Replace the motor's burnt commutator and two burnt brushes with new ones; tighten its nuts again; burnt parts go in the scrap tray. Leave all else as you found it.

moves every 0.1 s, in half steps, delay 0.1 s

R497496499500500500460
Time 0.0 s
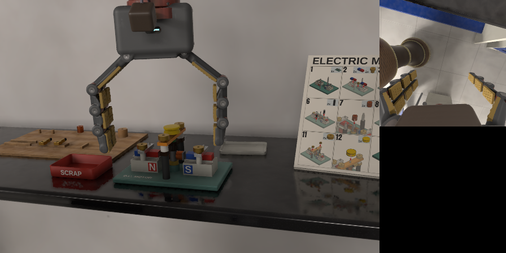C515 R491537379501600500600499499132e417394384

R497498511500500500460
R496498533500502500460
R494498561500504500500
R494496589500506500500
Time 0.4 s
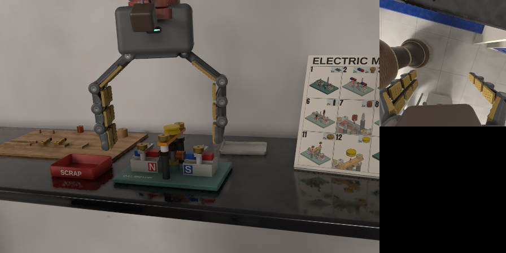C515 R491537383500600500600500498132e417394385

R492496609500508500460
R491496616502508499460
R493498615502508499460
R492498613503508501460
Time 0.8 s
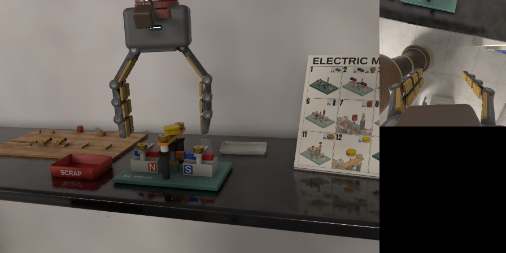C515 R490537406501600499600499492103e416394394

R492498613503508501460
R494496612503508501467
R492496613503508501500
R493496615503508501500
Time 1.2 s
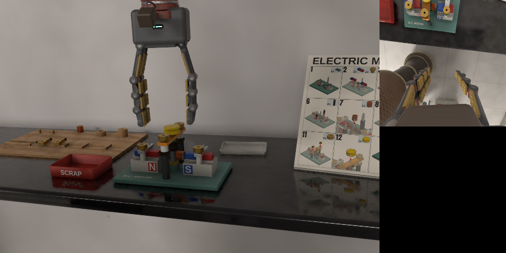C515 R488537430500600499599500486066e417395405

R493496615502508499500
R494498612502510499500
R493500611503510501500
R494504608503508501500
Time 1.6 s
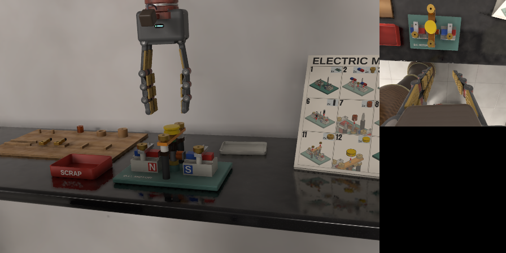C515 R487537455500600499598499479056e418398416

R493510604503506501500
R495516598502506499500
R495522586502508499500
R495526570
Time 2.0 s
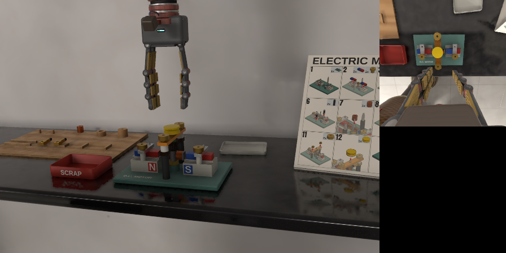C515 R486540477500600499597500474056e420404428

R496524549504504500500
R498516529
R498508513502502499500
R498500504
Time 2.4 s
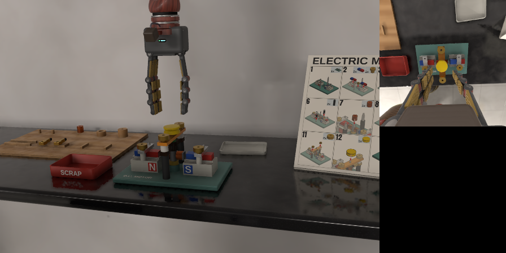C515 R486546487500600500596500471056e423410435

hold
hold
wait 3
R497492495
hold
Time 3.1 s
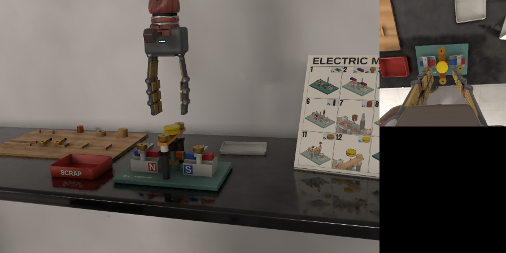C515 R486546487500600500596500471056e423410436

hold
hold
hold
R498508501
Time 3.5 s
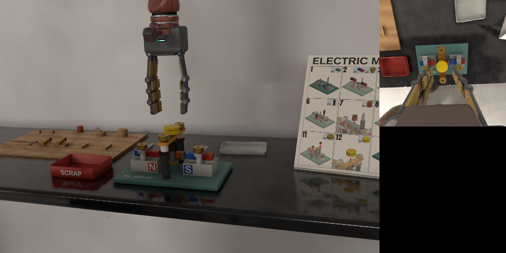C515 R486545487500600500596500471056e423410435

R498520504502500499500
R497532506
R498534508
R498536504
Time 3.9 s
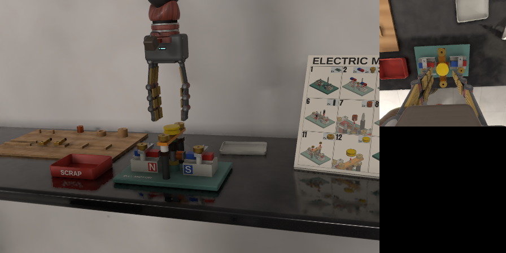C515 R486551488500600500596500471056e424412437

R497534499
R496520498
hold
hold
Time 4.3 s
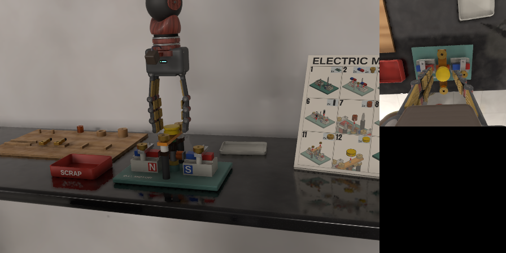C515 R486557489500600500596500471056e426416439

R498496497
hold
R499496498502500499477
hold
hold
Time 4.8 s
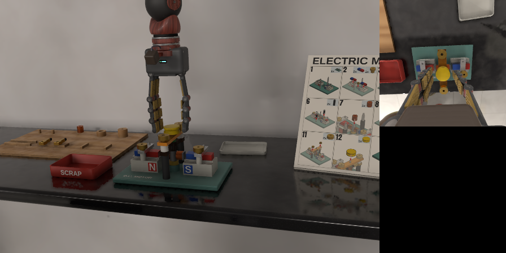C515 R486557489501600501596500471056e426416439

hold
hold
hold
hold
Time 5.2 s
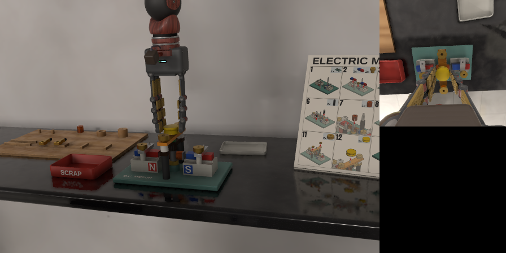C515 R486557489501600501596500471039e426416439

hold
R496498498500500500493
R496498498500500500504
hold
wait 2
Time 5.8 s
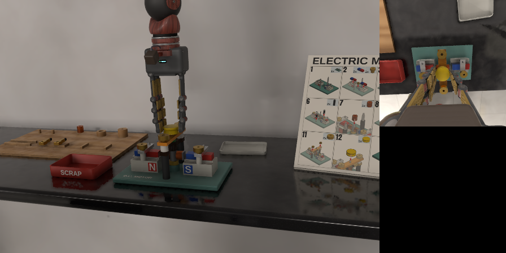C515 R486557489501600501596499471038e426416439

hold
hold
hold
R498486497
R498474497
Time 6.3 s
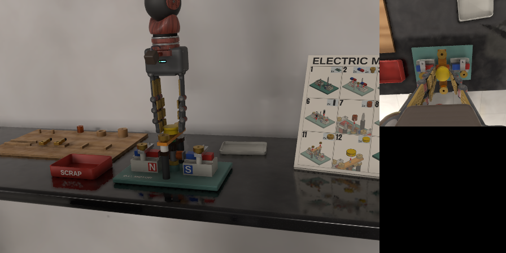C515 R486557489501600501596499471038e426416439

R499462498
R502462499
R522476501
R549490504
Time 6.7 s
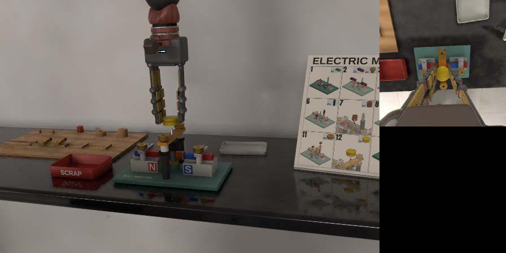C515 R486551489501600501596499471038e424413437

R574512508
R592526511
R597538511
R593542513
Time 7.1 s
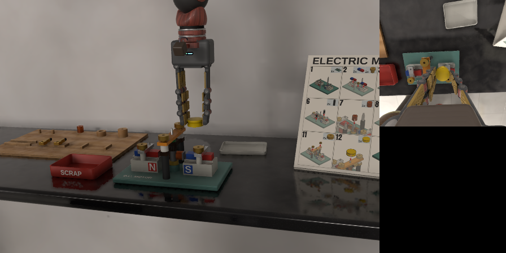C515 R503554491499600500596501471038e433421439

R587548510
R584550509
R583552507
R579554509
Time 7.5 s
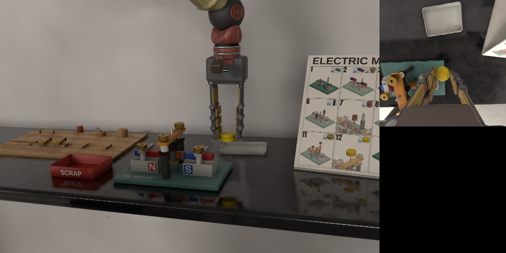C515 R522565494499600500596501471038e446440443

R562560508
R540562505
R518552499
R503538498
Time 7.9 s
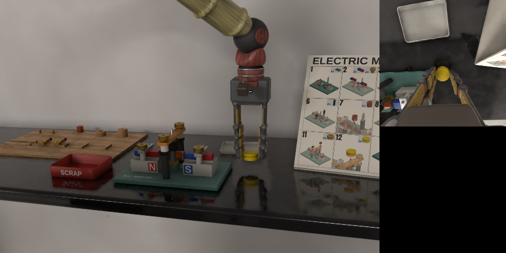C515 R535579496500600500596501471038e454460445

R496524498
R495516499
R497506499
hold
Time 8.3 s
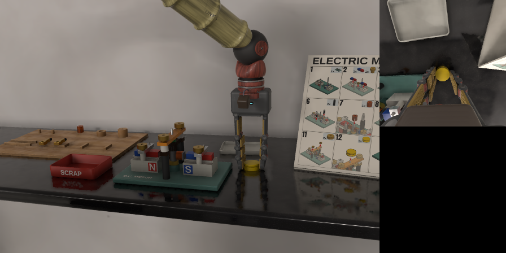C515 R535584496501600501596500471038e455465445

hold
R498496497
hold
hold
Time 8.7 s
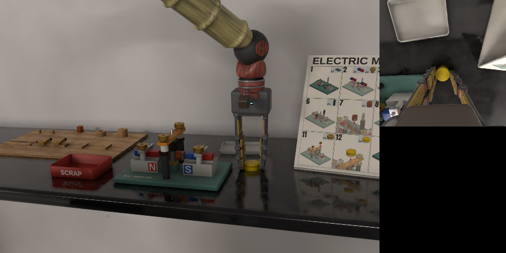C515 R535584496501600501596500471038e456466445

R496496498
R496496498500500500515
R496496498500500500510
hold
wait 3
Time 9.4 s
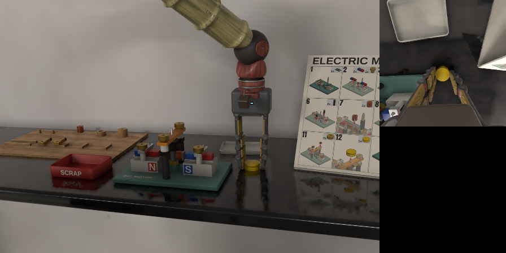C515 R535584496501600501596500471039e456465445

hold
hold
hold
R496482498
R496460498
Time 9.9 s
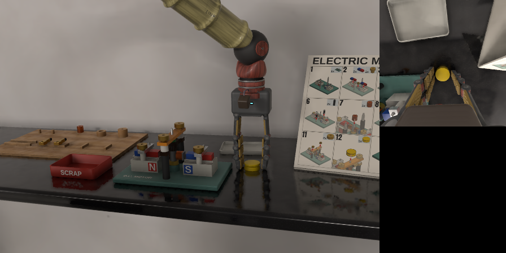C515 R535584496500600501596500471048e456465445

R495440499500530500500
R490430494500572500500
R479430492500598500500
R470432488500606500500
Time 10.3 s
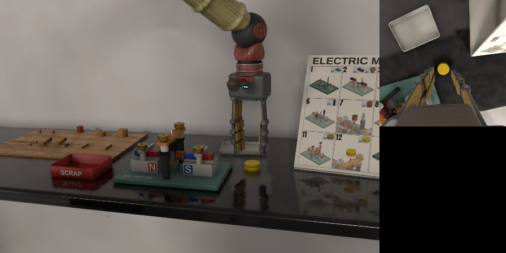C515 R534573495501600501581500441048e454457444

R458442483501606502500
R448454479501606502500
R439464475499606503500
R435472476499606503500
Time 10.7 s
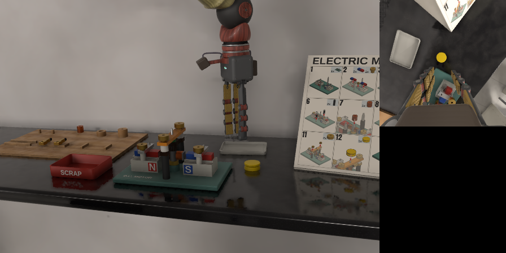C515 R524562492502600501516501401048e448441441

R432476475499606503500
R432478475501606502500
R434476474500606500500
R434476474499608503500
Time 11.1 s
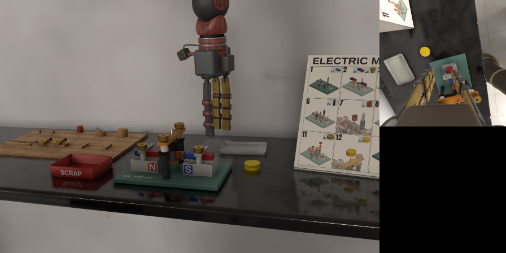C515 R511558487502600501442502418048e440428438

R434478474499608503500
R435478476501606502500
R434480474501606502500
R434478474501606502500
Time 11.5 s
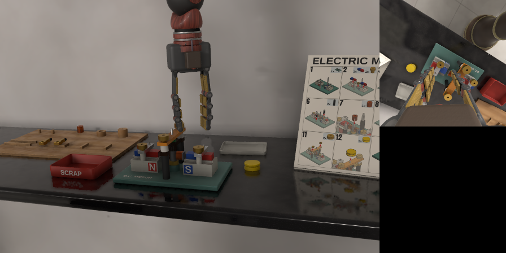C515 R497554482502600501401502483048e432418435

R435484476499602503500
R439488478499594503500
R452496482499574503500
R472502488500550500500
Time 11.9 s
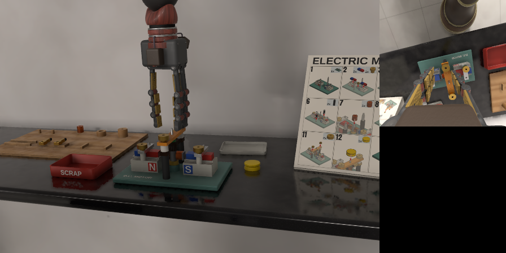C515 R484552477501600501415500552048e424410432

R487504494500526500500
hold
hold
R498496497500500500500
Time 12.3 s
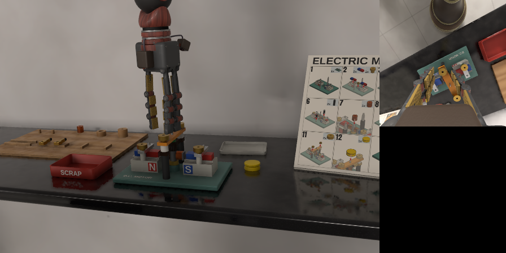C515 R482553476501600501425500566048e422409431

hold
hold
R497508499
R499520498
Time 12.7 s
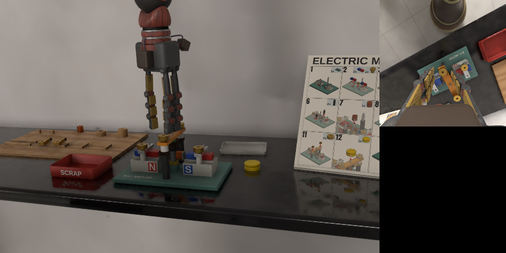C515 R482553476501600501425500566048e422409431

R499524498
R499518498
R496508498
R496500498
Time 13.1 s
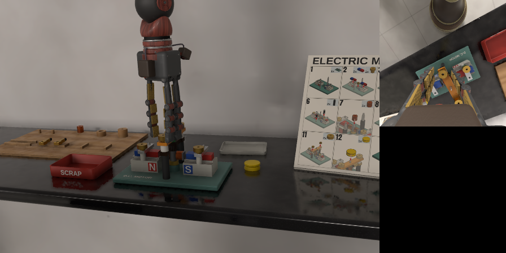C515 R482558476501600501425500566048e424412432

hold
hold
R499496498500500500460
R499496498500500500460
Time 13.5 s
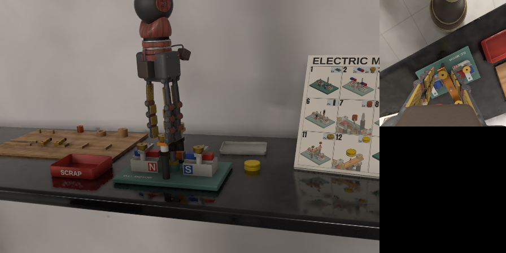C515 R482558476501600501425500566048e424412433

R498496497500500500460
hold
R496496498500500500460
R497496499500500500465
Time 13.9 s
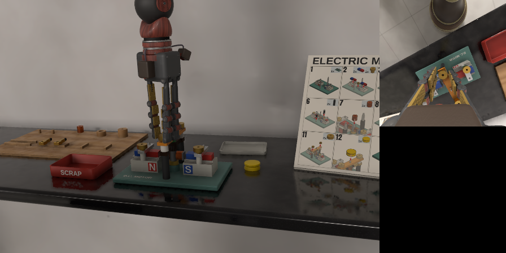C515 R482558476501600500425500566030e424412433

hold
hold
hold
hold
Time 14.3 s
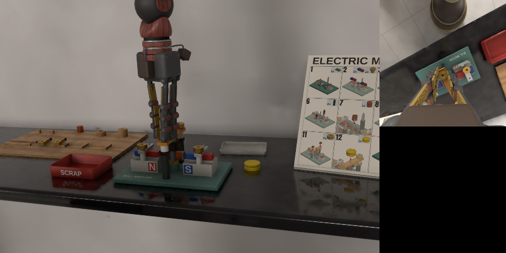C515 R482558476501600500425500566023e424412433

R499496498500492500500
R499496498500454500500
R499496498502412499500
R499496498502388499500
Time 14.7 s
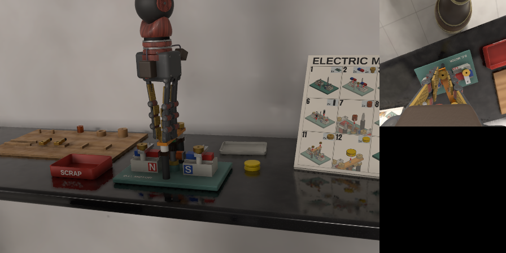C515 R482558476501600500413500548023e424412433

R499496498500384500500
R497496499500384500500
R497496499502386499500
R497496499500386500500
